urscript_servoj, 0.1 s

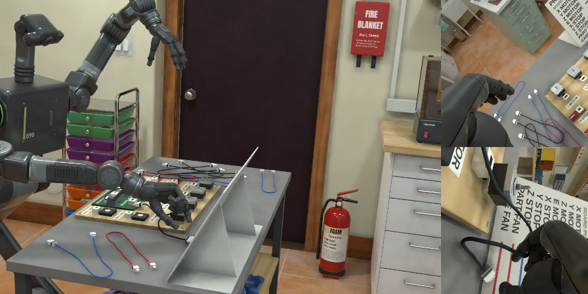R joints 84 33 -82 65 -106 21 126, 761 -166 915, 79 -15 -59, 27 95 12, 16, tips 15 26 124, 15 72 125, 6 43 73, -10 40 66, -22 39 59. L joints 4 137 39 99 124 -76 35, 405 267 1261, 0 0 -100, -100 0 0, 96, tips 15 12 123, 21 -106 124, 4 -106 125, -13 -107 122, -28 -104 102. Torso joints 230. Base. Camera 1518 -1408 1498, -45 86 -25, 88 48 5
servoj([1.4585, 0.5722, -1.4245, 1.1403, -1.8515, 0.3666, 2.2045]) # right
rq_move(212) # right
set_thumb([0.015, 0.026, 0.124]) # right
set_index([0.015, 0.072, 0.125]) # right
set_middle([0.006, 0.043, 0.073]) # right
set_ring([-0.010, 0.040, 0.066]) # right
set_little([-0.022, 0.039, 0.059]) # right
servoj([0.0697, 2.3848, 0.6829, 1.7232, 2.1574, -1.3348, 0.6124]) # left
rq_move(0) # left
set_thumb([0.015, 0.012, 0.123]) # left
set_index([0.021, -0.106, 0.124]) # left
set_middle([0.004, -0.106, 0.125]) # left
set_ring([-0.013, -0.107, 0.122]) # left
set_little([-0.028, -0.104, 0.102]) # left
set_torso([0.230])
set_base([0.000, 0.000, 0.0000])

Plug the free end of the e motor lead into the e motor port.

servoj([1.4449, 0.5702, -1.4176, 1.1343, -1.8431, 0.3582, 2.1842]) # right
rq_move(213) # right
set_index([0.014, 0.071, 0.126]) # right
set_little([-0.021, 0.039, 0.059]) # right
servoj([0.0690, 2.3839, 0.6817, 1.7262, 2.1559, -1.3328, 0.6137]) # left
set_torso([0.231])
